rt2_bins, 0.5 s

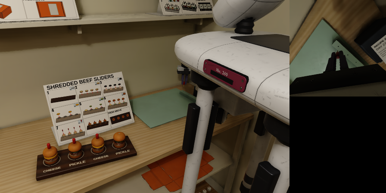R 876 -251 104, 1 0 -100, -37 -93 0, 12. Base. Camera -354 518 673, 84 -32 -43, -35 -94 2

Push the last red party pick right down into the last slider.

0 103 164 165 128 128 128 235 128 128 128
